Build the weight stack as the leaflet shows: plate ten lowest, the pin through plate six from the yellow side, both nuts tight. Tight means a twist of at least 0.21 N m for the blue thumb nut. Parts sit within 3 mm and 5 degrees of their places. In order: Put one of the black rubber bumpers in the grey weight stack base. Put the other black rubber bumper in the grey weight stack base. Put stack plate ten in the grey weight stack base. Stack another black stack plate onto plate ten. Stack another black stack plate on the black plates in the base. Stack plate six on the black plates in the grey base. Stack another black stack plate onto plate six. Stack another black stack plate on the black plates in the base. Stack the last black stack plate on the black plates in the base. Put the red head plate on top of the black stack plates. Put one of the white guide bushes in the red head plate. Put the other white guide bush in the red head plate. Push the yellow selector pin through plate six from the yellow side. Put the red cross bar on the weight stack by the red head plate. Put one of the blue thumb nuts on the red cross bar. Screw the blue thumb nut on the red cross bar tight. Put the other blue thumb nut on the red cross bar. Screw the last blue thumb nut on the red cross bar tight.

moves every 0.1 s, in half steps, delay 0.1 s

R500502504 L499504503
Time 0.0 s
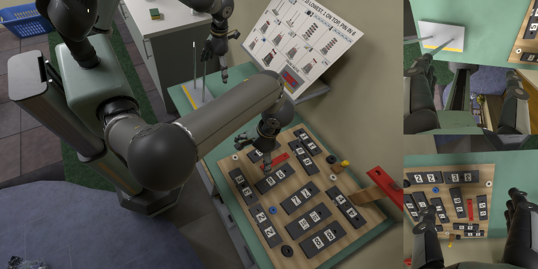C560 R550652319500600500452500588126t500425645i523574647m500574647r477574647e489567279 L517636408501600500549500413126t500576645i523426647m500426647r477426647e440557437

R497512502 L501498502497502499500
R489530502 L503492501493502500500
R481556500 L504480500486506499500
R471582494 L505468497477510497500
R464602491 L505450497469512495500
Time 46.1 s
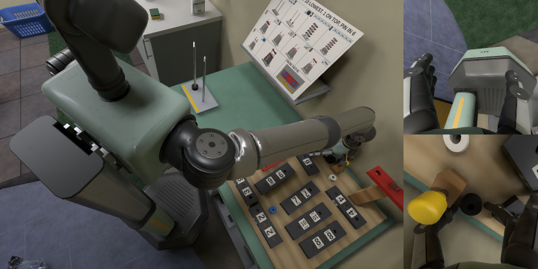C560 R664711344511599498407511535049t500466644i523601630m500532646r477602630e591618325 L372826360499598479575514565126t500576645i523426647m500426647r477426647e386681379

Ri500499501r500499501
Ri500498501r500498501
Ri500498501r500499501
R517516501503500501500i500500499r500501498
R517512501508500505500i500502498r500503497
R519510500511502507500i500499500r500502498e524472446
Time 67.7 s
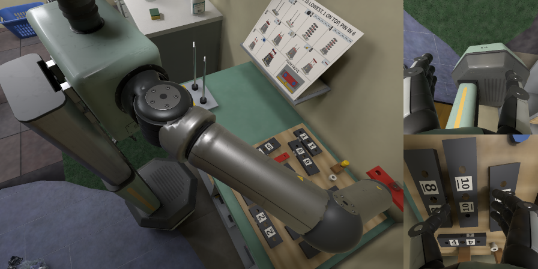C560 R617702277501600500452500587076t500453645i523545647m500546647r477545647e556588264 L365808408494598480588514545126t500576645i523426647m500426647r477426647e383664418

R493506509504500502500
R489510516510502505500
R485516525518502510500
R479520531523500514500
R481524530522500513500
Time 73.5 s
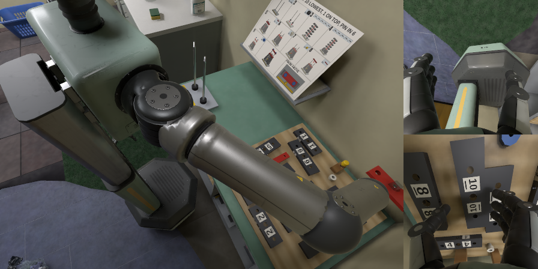C560 R613703282497600507452492587076t500452645i523545647m500546647r477545647e556589263 L365808408494598480588514545126t500576645i523426647m500426647r477426647e383664418

R471520548518496510500
R478524534512498509500
R487524522508500505500
R495522510504500502500
R498516504
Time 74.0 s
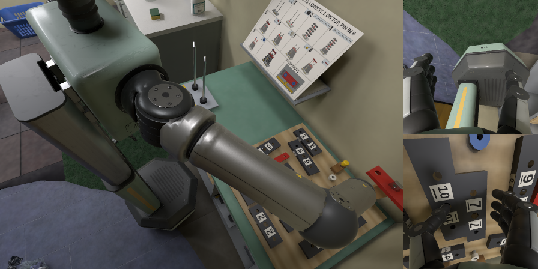C560 R608709291489598519451478584076t500452645i523545647m500546647r477545647e557591266 L365808408494598480588514545126t500576645i523426647m500426647r477426647e383664418

R498510501
R501506497
R506506487
R513506478t500499501
R516504472t500496501
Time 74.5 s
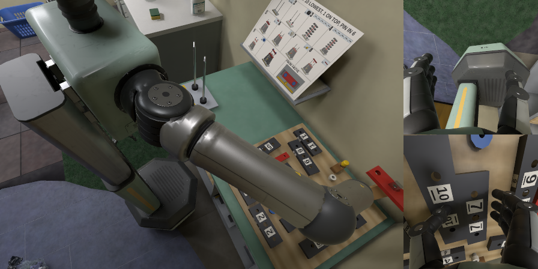C560 R609710290489598519450478584070t500459644i523545647m500546647r477545647e558592267 L365808408494598480588514545126t500576645i523426647m500426647r477426647e383664418

R516504469t500491501
R515504470t500486501
R511506475t500481500
Rt500477500
R502506487t500473500
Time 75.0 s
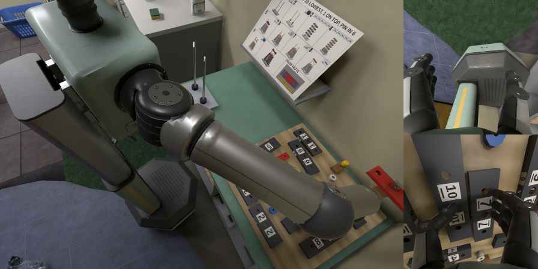C560 R612709285489597520450477584061t500467644i523545647m500546647r477545647e558593268 L365808408494598480588514545126t500576645i523426647m500426647r477426647e383664418

R499502494t500472499
R497498495t500470498
R499488494496502498500t500471497
R503476486492502495500t500473497
R509474476483500491500
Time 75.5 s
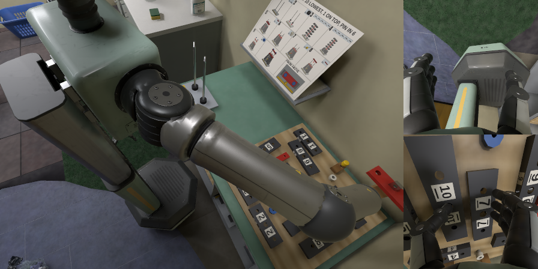C560 R611707286490598518450479584076t500452645i523545647m500546647r477545647e557590265 L365808408494598480588514545126t500576645i523426647m500426647r477426647e383664418

R513478476476500487500t500498500
R514484480476500487500t500513502
R512488481482500490500t500517502
R508494486490500495500
R505498492
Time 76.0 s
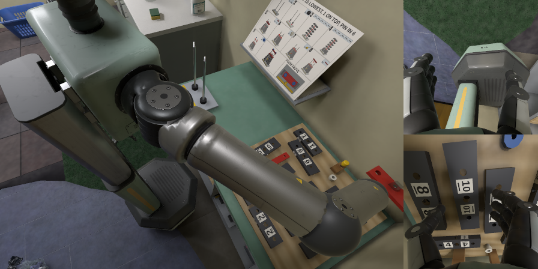C560 R615702278500600501449499586080t500448645i523545647m500546647r477545647e555588262 L365808408494598480588514545126t500576645i523426647m500426647r477426647e383664418

R502500499
Rt500502500
hold
hold
R495504510504500502500
R490508518508500505500e506498510
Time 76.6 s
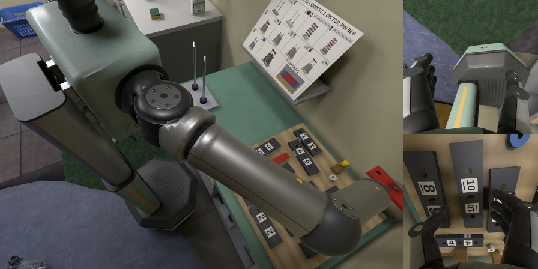C560 R616702277500600501449499586076t500452645i523545647m500546647r477545647e555588263 L365808408494598480588514545126t500576645i523426647m500426647r477426647e383664418

R482514532515500510500
R476518542522500513500
R477524539520500514500
R482526532518498510500
R488524519510500505500
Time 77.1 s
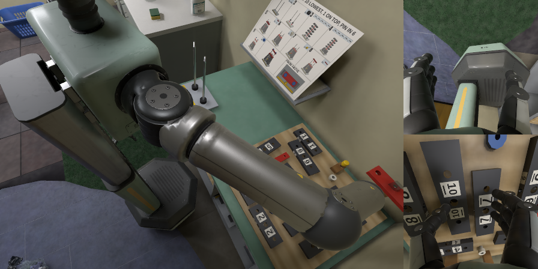C560 R611706286491598516450482585076t500453645i523545647m500546647r477545647e557590266 L365808408494598481588514545126t500576645i523426647m500426647r477426647e383664418

R493522509504500502500
R496514505
R498510504
R501506497
R505504492
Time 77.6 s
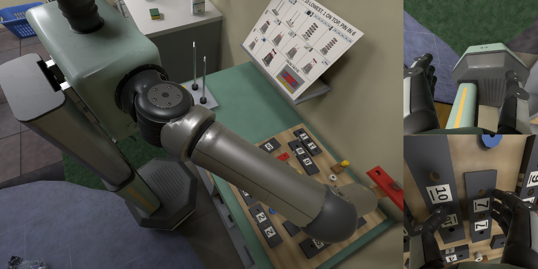C560 R610710287489598519450478584075t500453645i523545647m500546647r477545647e558591267 L365808408494598480588514545126t500576645i523426647m500426647r477426647e383664418

R506504487
R509504483t500496500
R508504486t500493500
Rt500489500
Rt500486500
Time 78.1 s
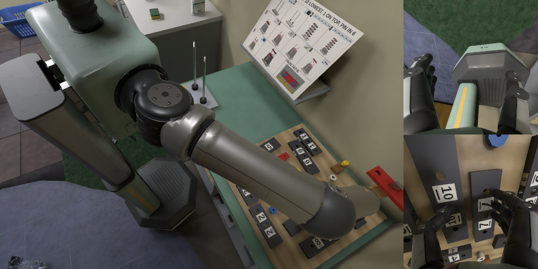C560 R612710285489597520450478583066t500462644i523545647m500546647r477545647e558592269 L365808408494598480588514545126t500576645i523426647m500426647r477426647e383664418

R501502497t500484500
R498496501t500482500
R498488501t500481500
R500480496495500499500t500482499
R504474488490500495500t500483499
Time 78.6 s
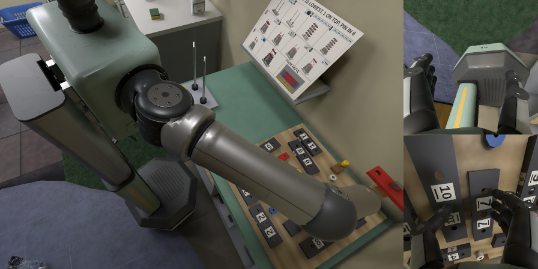C560 R611708286489598519450478584073t500455645i523545647m500546647r477545647e558590267 L365808408494598480588514545126t500576645i523426647m500426647r477426647e383664418

R511476479482502490500
R513480478477502486500t500503500
R514486480478500487500t500509500
R512490481482500490500t500510501
R510494489490500495500
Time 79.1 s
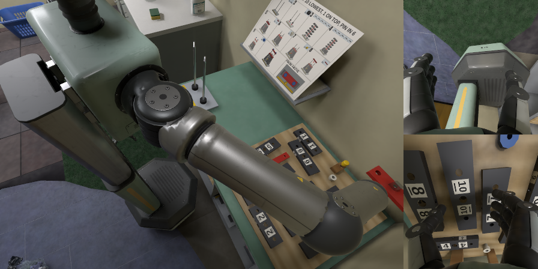C560 R615702279499600503449497586080t500448645i523545647m500546647r477545647e556588263 L365808408494598481588514545126t500576645i523426647m500426647r477426647e383664418

R504498495
R500500500t500502500
hold
hold
hold
R495502515501500502500
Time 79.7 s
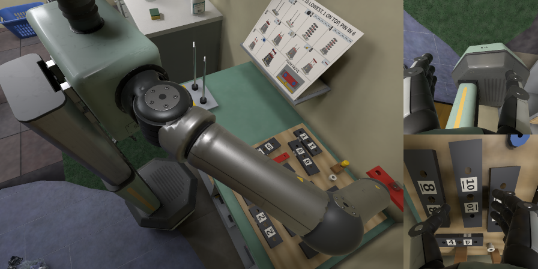C560 R616702278501600500449500586076t500453645i523545647m500546647r477545647e556587263 L365808408494598481588514545126t500576645i523426647m500426647r477426647e383664418

R491504528504500502500
R487506552509500507500
R482506574512500509500
R479506585515500510500
R479508585515500510500
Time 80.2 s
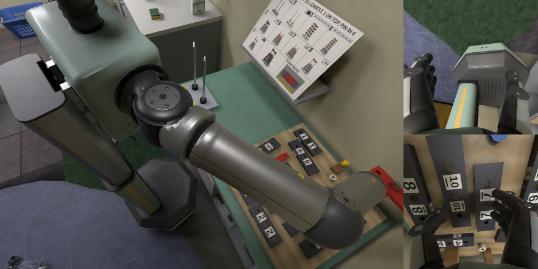C560 R613702290496600508449491586075t500453645i523545647m500546647r477545647e558588267 L365808408494598480588514545126t500576645i523426647m500426647r477426647e383664418

R481510577514500508500
R484514570514500508500
R488520549510500505500e513508522
R492526530505500504500
R495526515
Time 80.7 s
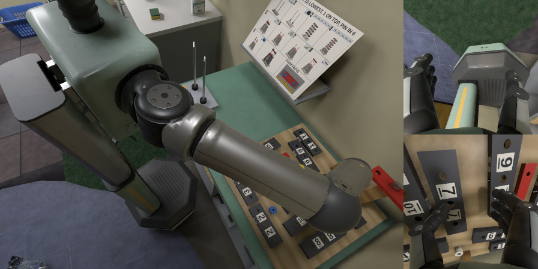C560 R609706307489598519450479584075t500453645i523545647m500546647r477545647e561590273 L365808408494598481588514545126t500576645i523426647m500426647r477426647e383664418

R496524505
R498516501
R498512504
R495508508
R491506512
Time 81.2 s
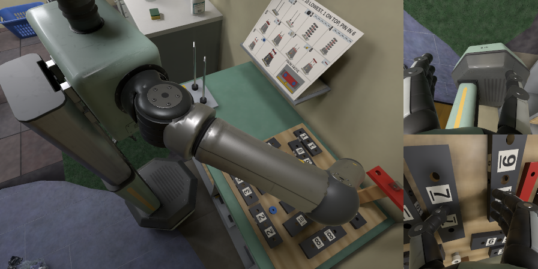C560 R609710308489598518450479584076t500452645i523545647m500546647r477545647e561592274 L365808408494598481588514545126t500576645i523426647m500426647r477426647e383664418

R488506519
R485504525503500501500t500504500
R481502530
R480500533t500510501
R482500532t500513501
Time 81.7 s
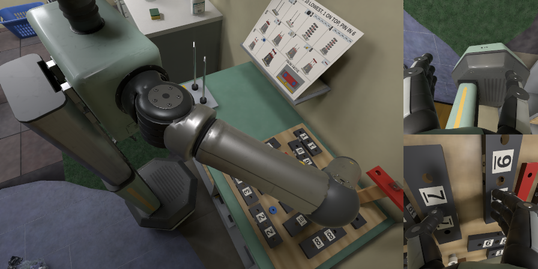C560 R607710311490598519450479584084t500444644i523545647m500546647r477545647e561592273 L365808408494598481588514545126t500576645i523426647m500426647r477426647e383665418

R484500531t500515501
R488500523t500517501
Rt500518500
R497500511t500518500
R500500507t500517500
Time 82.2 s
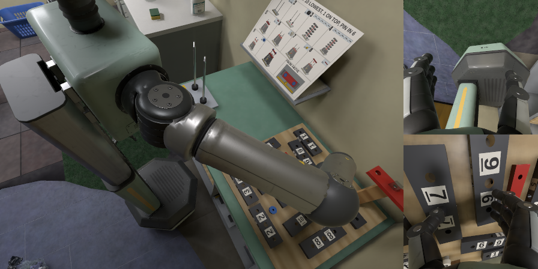C560 R604710314489598519450478584079t500449645i523545647m500546647r477545647e561592274 L365808408494598481588514545126t500576645i523426647m500426647r477426647e383664418

R503496501
R505490497t500514499
R506480494500500500500
R505472492499500498500t500509499
R507474477496500498500t500503499
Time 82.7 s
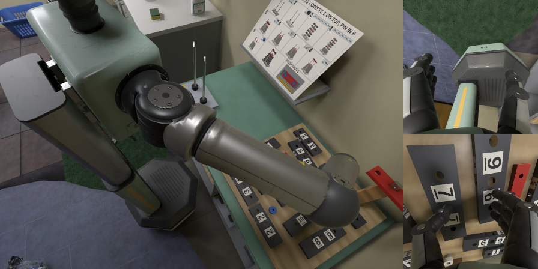C560 R606707313489598519450478584066t500462645i523545647m500546647r477545647e560590272 L365808408494598481588514545126t500576645i523426647m500426647r477426647e383664418

R511482461491500496500t500492500
R516490446488500496500t500489501
R518494438489500493500
R518496433489500493500t500494500
R516496437487500494500
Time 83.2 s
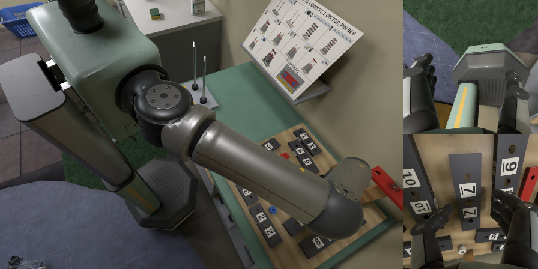C560 R610703299494599511449487585073t500455645i523545647m500546647r477545647e558588267 L365808408494598480588514545126t500576645i523426647m500426647r477426647e383664418

R517496439487500494500
R516496441489500493500
R513496448490500495500
R512496458491500496500
R507498477
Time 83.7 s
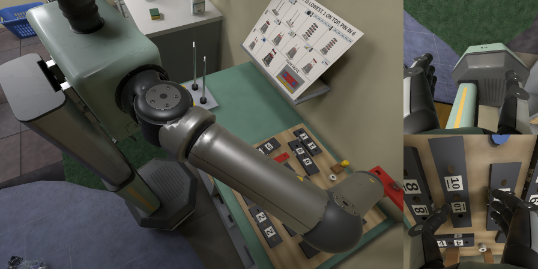C560 R614702282500600501449499586075t500453645i523545647m500546647r477545647e556588263 L365808408494598481588514545126t500576645i523426647m500426647r477426647e383664418

R502500492
R499502498
hold
hold
hold
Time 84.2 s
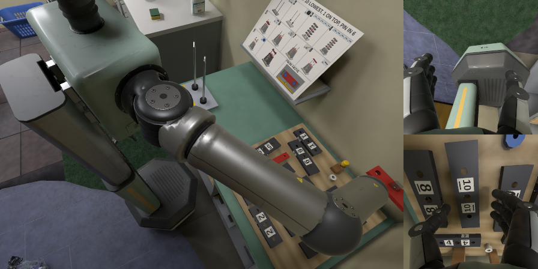C560 R615702279500600500449500586075t500453645i523545647m500546647r477545647e555588263 L365808408494598481588514545126t500576645i523426647m500426647r477426647e383664418

R498510504
R499520505
R499534505503500501500e512508521
R498544504
R499542503503500501500
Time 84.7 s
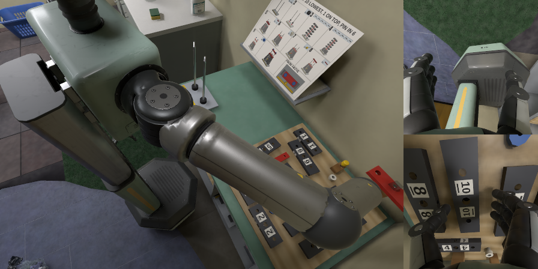C560 R615708279500600501449499586075t500453645i523545647m500546647r477545647e557589266 L365808408494598480588514545126t500576645i523426647m500426647r477426647e383664418

R497538502
R498524504
R498514504e501520506
R498506504
hold
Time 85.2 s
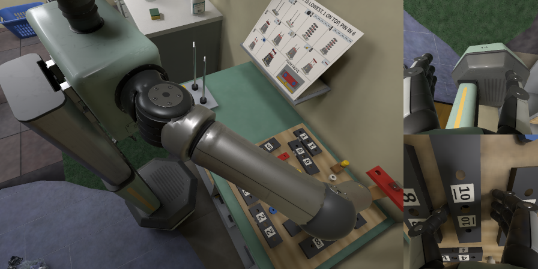C560 R615713279500600502449499586075t500453645i523545647m500546647r477545647e558593268 L365808408494598481588514545126t500576645i523426647m500426647r477426647e383664418

hold
Rt500502500i500498500m500498500r500498500
Rt500506500i500495500m500495500r500495500
hold
Ri500495500m500495500r500495500
Ri500495500m500495500r500495500
Ri500495500m500495500r500495500
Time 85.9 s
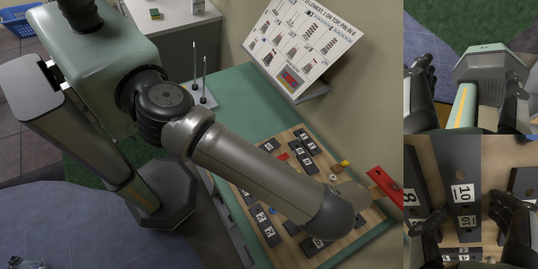C560 R615713279500600501449499586071t500454644i523543646m500542647r477540647e558593268 L365808408494598481588514545126t500576645i523426647m500426647r477426647e383664418

Ri500495500m500495500r500495500
Ri500495500m500495500r500495500
Rt500506500i500495500m500495500r500495500
Ri500495500m500495500r500495500
Rt500501500i500495500m500495500r500495500
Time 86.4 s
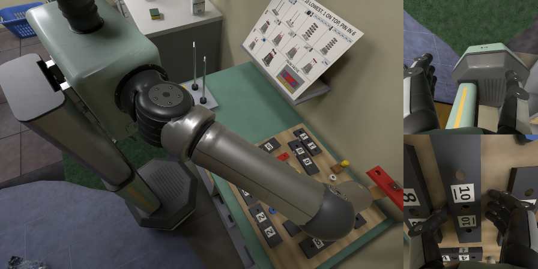C560 R615713279500600502449499586066t500454644i523539647m500538647r477533647e558593268 L365808408494598480588514545126t500576645i523426647m500426647r477426647e383664418

Ri500495500m500495500r500495500
Ri500495500m500495500r500495500
Ri500495500m500495500r500495500
Ri500495500m500495500r500495500
Ri500495500m500495500r500495500
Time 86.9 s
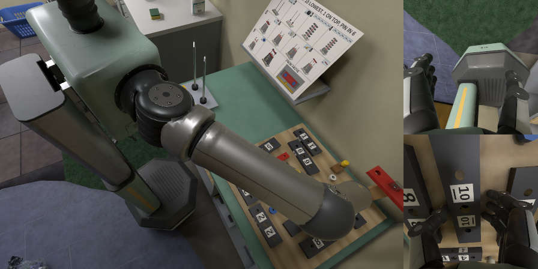C560 R615713280500600502449498586065t500453644i523535647m500535647r477526647e558593268 L365808408494598480588514545126t500576645i523426647m500426647r477426647e383664418

Ri500495500m500495500r500495500
Ri500495500m500494500r500500499
Ri500495500
Ri500495500m500494500
Ri500494500
Rr500501501
Ri500494500
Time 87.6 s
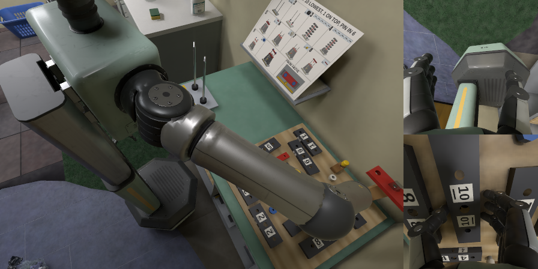C560 R615713280499600502449498586062t500453644i523530647m500532647r477525646e558593268 L365808408494598480588514545126t500576645i523426647m500426647r477426647e383664418

Ri500494499m500494499
Rm500493499
Rm500494500
Ri500494500m500495500
Ri500495500m500495500
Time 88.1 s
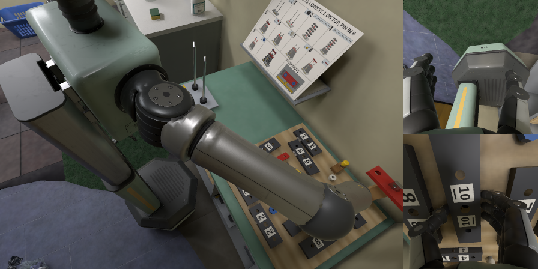C560 R615713280500600502449498586055t500453644i523524647m500526647r477526647e558593268 L365808408494598480588514545126t500576645i523426647m500426647r477426647e383664418

Ri500501500m500494500
Ri500501500
Rm500494500
hold
Rm500493500
Rm500493499
hold
Rm500492499
Rm500493499
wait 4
Rt500506500i500498499m500495498r500497499
Rt500516499i500493498m500490497r500492498
Rt500526497i500488497m500486496r500488497
Rt500528496i500487497m500486496r500487496
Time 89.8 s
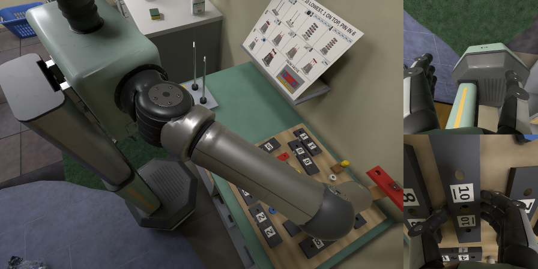C560 R615713280500600502448498586051t500455644i523524646m500523647r477524646e558593268 L365808408494598480588514545126t500576645i523426647m500426647r477426647e383664418

Ri500486496m500485495r500486496
Rt500527495
hold
Rm500485496
hold
R498498501
R498486504
R495468510
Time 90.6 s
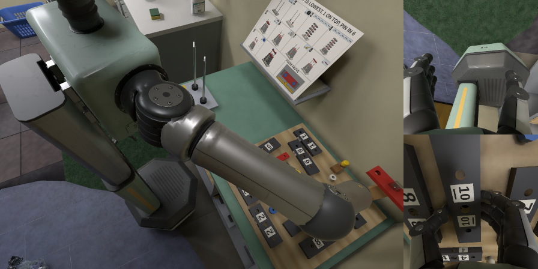C560 R615713279499600502448498586049t500456644i523523646m500522647r477523646e558592268 L365808408494598480588514545126t500576645i523426647m500426647r477426647e383665419

R490448522500496500500
R475436548499488498500
R463430571499482498500
R457432587500480500500
R452440592500478500500
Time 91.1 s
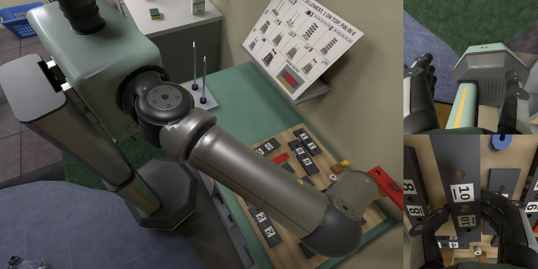C560 R609700290500600502441498580049t500456644i523523646m500522647r477523646e554587261 L365808408494598481588514545126t500576645i523426647m500426647r477426647e383664418

R450446595497476499500
R450446595499476498500
R447448595500476500500
R445450591500476500500
R446448593500476500500e515486517
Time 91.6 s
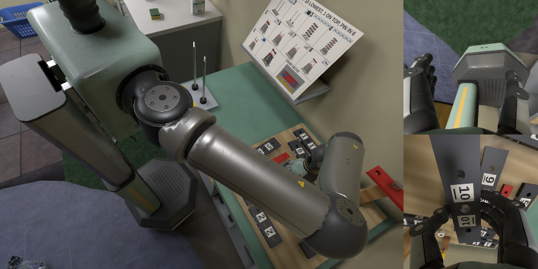C560 R595687314500600502424498565049t500456644i523523646m500522647r477523647e556585264 L365808408494598481588514545126t500576645i523426647m500426647r477426647e383664419

R445450591497476499500e516482523
R444450592499476498500e517484527
R442452591500476500500e517486532 Le489494521
R445448594500476500500e518484538
R444450592500476500500e518476545
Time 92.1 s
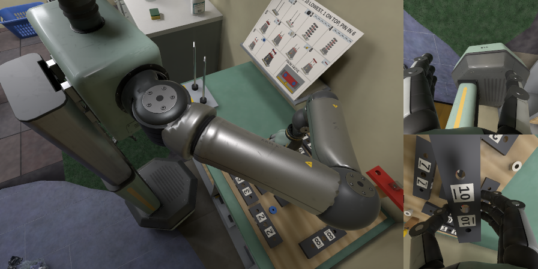C560 R581675338500600502412499547049t500456644i523523646m500522647r477523647e563580277 L365808408494598480588514545126t500576645i523426647m500426647r477426647e383664418

R444450592500476500500e517456555
R445450591500476500500e514440562
R448446592499478498500e510440567
R450448591499478498500e504448565
R451448593500476500500e498444567
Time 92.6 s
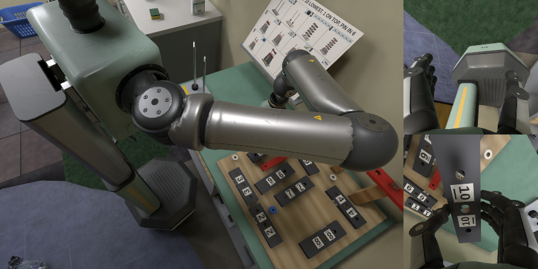C560 R566663362500600501404500527049t500456644i523523646m500522647r477523647e568566300 L365808408494598480588514545126t500576645i523426647m500426647r477426647e383664418

R452448592500476500500e493448562
R453446593499476498500e490456564
R452446594499476498500e483450564
R453446596500476500500e474442562
R452448592500478500500e472450559
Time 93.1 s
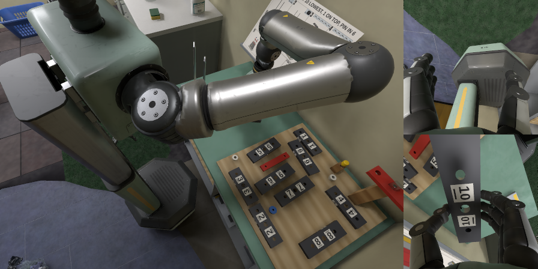C560 R553649387500600501400500504049t500456644i523523646m500522647r477523647e564552326 L365808408494598480588514545126t500576645i523426647m500426647r477426647e383664419

R452450594499476498500e472462559
R452450594499476498500e468466559
R450454595500476500500e464468557
R447456595502478499500e462472553
R445460594502476499500e453466554
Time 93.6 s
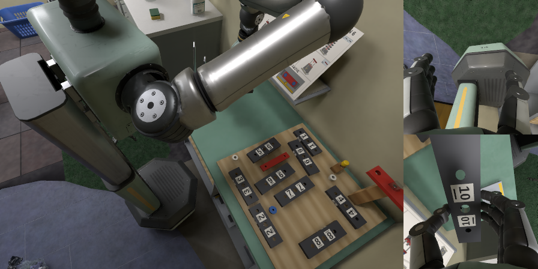C560 R539637412500600500402500482049t500456645i523523646m500522647r477523647e552544349 L365808408494598480588514545126t500576645i523426647m500426647r477426647e383664418

R442462593500476500500e439456553
R439468593499478498500e436464553
R435474590501478497500e441480549
R432482588502480499500e444490547
R432490581502486499500e447496544
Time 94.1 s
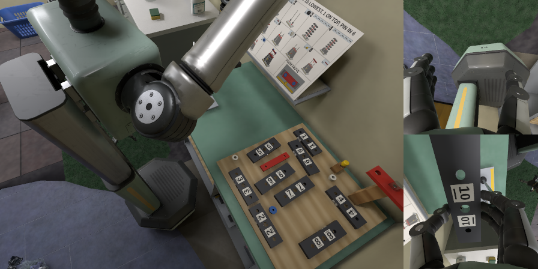C560 R522630436500600500408500461049t500456645i523523646m500522647r477523647e531540370 L365808408494598480588514545126t500576645i523426647m500426647r477426647e383664419

R440496567502492499500e457498533
R451500550e472500519
R472500531e492494502
R488498514500500500500e510490489
Re519486481
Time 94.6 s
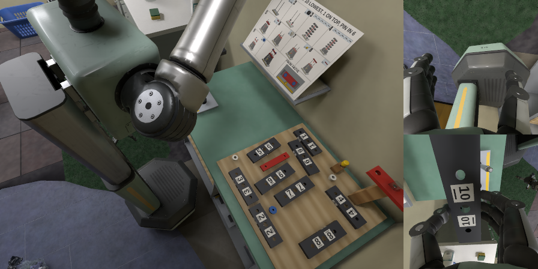C560 R509630449501600500410501456049t500456645i523523646m500522647r477523647e519543380 L365808409494598480588514545126t500576645i523426647m500426647r477426647e383664418

R500496504
hold
hold
R491496501
R481498492
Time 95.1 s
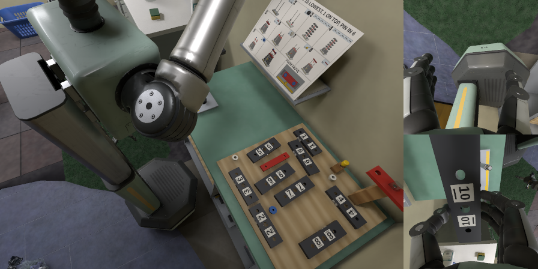C560 R509630449500600500410501456049t500456645i523523646m500522647r477523647e519543380 L365808408494598480588514545126t500576645i523426647m500426647r477426647e383664418

R465502484
R453504479
R456510482
R470516490
R486526497e526500485
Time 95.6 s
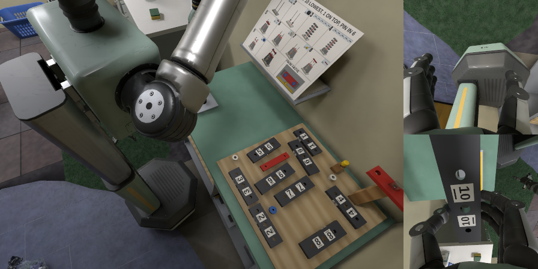C560 R499633443501600500410501456049t500456645i523523646m500522647r477523647e521543379 L365808408494598480588514545126t500576645i523426647m500426647r477426647e383664418

R497532502e527504486
R500534504e528508488
R500534504e526508489
R500544504e527514491
R499558505e526520493
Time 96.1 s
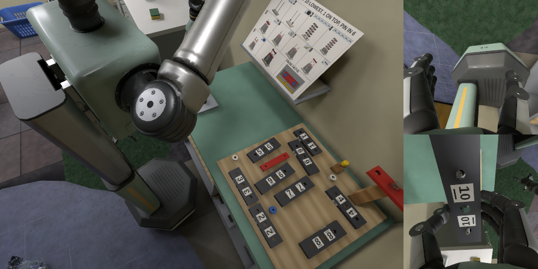C560 R498643443501600500410501456049t500456645i523523646m500522647r477523647e523549382 L365808408494598480588514545126t500576645i523426647m500426647r477426647e383664418

R499576505e527532498
R498590504e526542501
R498596504e526546501
R499594505e523550503
R498594504e520550502
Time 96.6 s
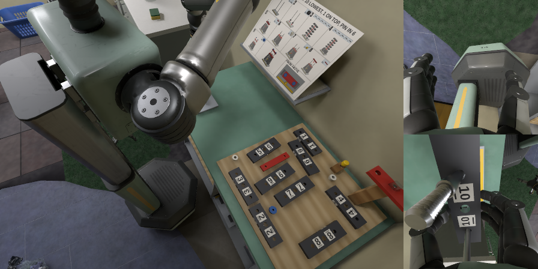C560 R498666443501600500410501456049t500456645i523523646m500522647r477523647e523564386 L365808409494598480588514545126t500576645i523426647m500426647r477426647e383664418

R499594505503500501500e522558498 Le491494520
R499596505e525570494
R497596507e526582493
R497592507e519578493
R500582507e516566488
